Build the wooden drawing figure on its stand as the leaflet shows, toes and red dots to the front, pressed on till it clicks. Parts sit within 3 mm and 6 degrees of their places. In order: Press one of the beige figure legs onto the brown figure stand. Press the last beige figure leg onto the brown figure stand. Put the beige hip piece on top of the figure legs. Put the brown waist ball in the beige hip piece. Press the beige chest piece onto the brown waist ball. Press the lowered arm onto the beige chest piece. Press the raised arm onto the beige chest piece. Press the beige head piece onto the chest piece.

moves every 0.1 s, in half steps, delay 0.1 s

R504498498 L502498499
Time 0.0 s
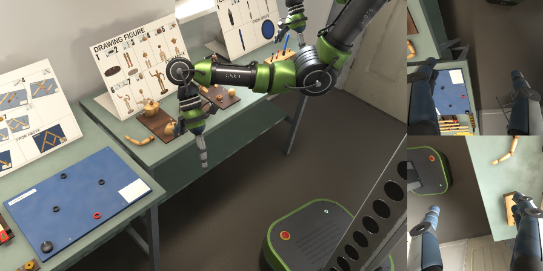C544 R599691583500600500448500585126t500425646i512574647m488574647e652607545 L500691436500600500552500415126t500575645i512426647m488426647e577627447

B501503502
B504510508
B509520515
B513530523
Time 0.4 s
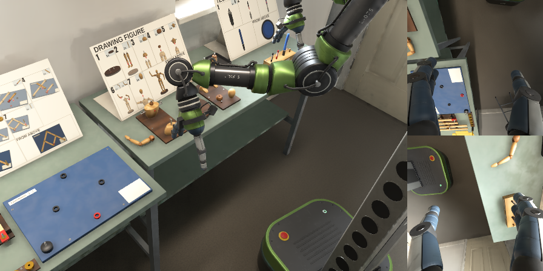C544 R597691583500600500447500585126t500425646i512574647m488574647e649607544 L499691434500600500553500415126t500575645i512426647m488426647e575627446

B517539530
B520547537
B522553541
B523557544
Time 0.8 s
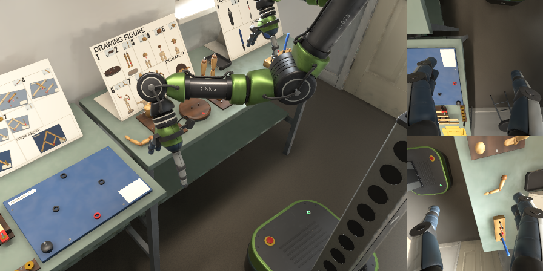C544 R565691572500600500439500579126t500425646i512574647m488574647e625606541 L482691415500600500561500421126t500575645i512426647m488426647e559627436

B524559546
B524560547
B524559546
L504498500 B523556543
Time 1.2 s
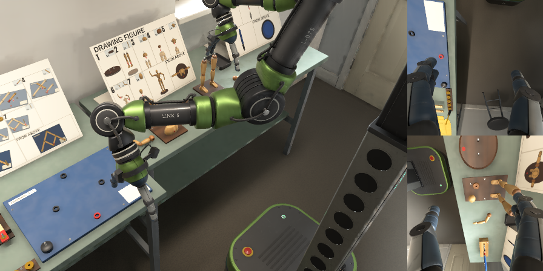C544 R529691556500600500430500571126t500425646i512574647m488574647e589607530 L465691390500600500570500428126t500575645i512426647m488426647e538627417

B521550539
B518544534
B515536528
B512526521
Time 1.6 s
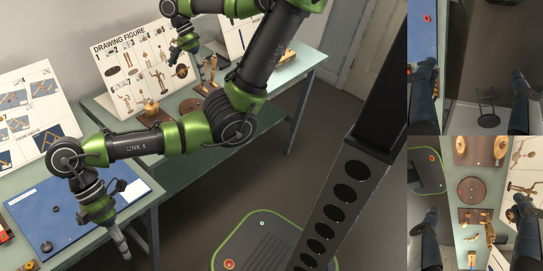C544 R492691533501600500422500562126t500425646i512574647m488574647e559607516 L449692360501600500578500438126t500575645i512426647m488426647e521627399

B507516513
hold
hold
hold
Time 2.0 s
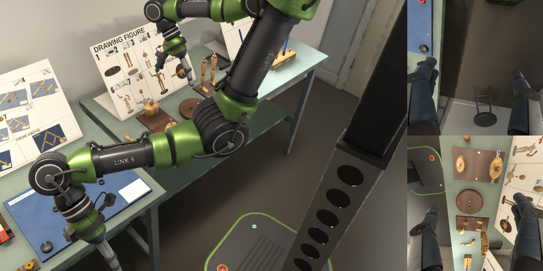C544 R483691526501600500420500560126t500425646i512574647m488574647e548607511 L447692353500600500580500440126t500575645i512426647m488426647e515627392

hold
hold
hold
hold
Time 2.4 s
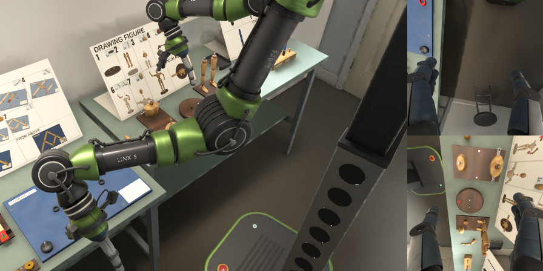C544 R485691527500600500420500560126t500425646i512574647m488574647e548607511 L448691354500600500580500440126t500575645i512426647m488426647e515627392

hold
hold
R505498502500508500500t500501500i500499500m500499500 L505496506500502500500t500499500i500501500m500501500
R504498500500544500500t500509500i500495500m500495500 L509498522503514501500t500495500i500505500m500505500
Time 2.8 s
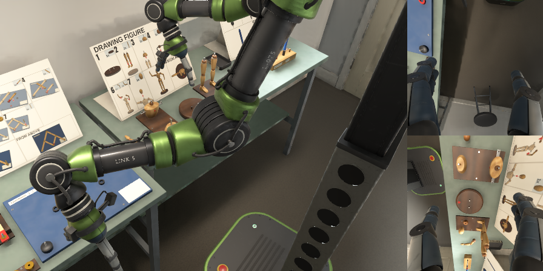C544 R484691527500600500420500560126t500425646i512574647m488574647e548607511 L447691353500600500580500440126t500575645i512426647m488426647e515627392

R502498499501588502500i500491500m500491500 L512502541507528501500t500491500i500509500m500509500
R503498501501622502500t500511500i500489500m500489500 L517504559510538502500t500488500i500512500m500512500
R505498502500638500500t500511499i500489499m500489499 L518504570511546503500t500498500i500501500m500501500
R506498499498644501500t500511500i500489500m500489500 L520502575511548503500t500491501i500506501m500506501
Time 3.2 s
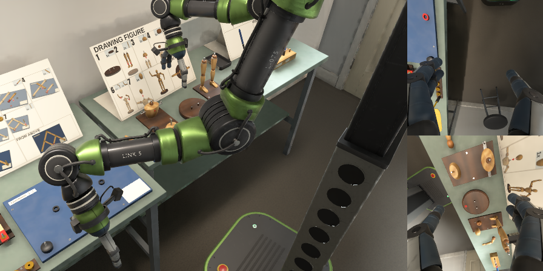C544 R484691527500600501454499589109t500437646i512563647m488563647e552610511 L448692360500600504571502429110t500564646i512437647m488437647e518628394

R508496503498642501500t500511500i500489500m500489500 L521504577513550503500t500494500i500506500m500506500
R517492516498616501500t500512500i500488500m500488500 L521504577512550501500t500490499i500511499m500511499
R526486534498588501500t500511500i500489500m500489500 L521504577512550501500t500491499i500510499m500510499
R532482549499564503500t500501500i500499500m500499500 L519504578512550501500t500490499i500510499m500510499
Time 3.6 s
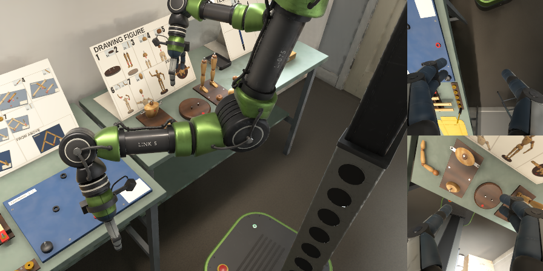C544 R485690528501600501525499597081t500451646i512549647m488549647e565619509 L451693372501600510549508413094t500556646i512445647m488445647e526630398

R535482556499554503500t500507500i500495500m500495500 L519506578512550501500t500488500i500512500m500512500
R537480560501550502500t500505500i500495500m500495500 L519504578510550502500t500493500i500507500m500507500
R537480560500548500500t500504500i500495500m500495500 L519504578511550503500t500494500i500505500m500505500
R538480561500548500500t500503500i500495500m500495500 L522504579510550502500i500503500m500503500
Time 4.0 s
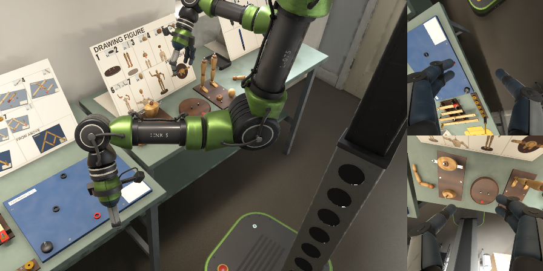C544 R490687537501600500553500585068t500458646i512543647m488543647e573623509 L454694384504599514523513404072t500545645i512456646m488456646e533631400

R537480560500546500500t500504500i500497500m500497500 L519504578510550502500t500495500i500505500m500505500
R537480560500548500500t500511498i500493499m500493499 L519506578510550502500t500495500i500505500m500505500
R537480560503548501500t500501500i500499500m500499500 L519506578510550502500t500499500i500501500m500501500
R537480560502548499500t500505499i500494499m500494499 L519506578509550500500t500492499i500506500m500506500
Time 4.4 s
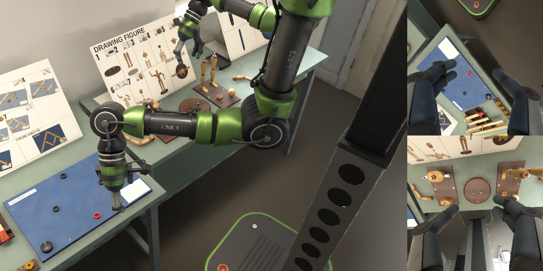C544 R495685545501600500571500570060t500462645i512539647m488539647e579625510 L457694395507598517500517402064t500541645i512460646m488460646e539632401

R537480560502548499500t500499500i500498500m500498500 L519504578507550501500t500499500i500502500m500502500
R537480560500548500500t500504500 L519504578507550501500t500494500i500505500m500505500
R536480558501548502500t500500501i500498501m500498501 L520504579508550503500t500502500i500500501m500500501
R536480558501548502500t500503500i500498500m500498500 L518504579506552504500t500502500i500499500m500499500
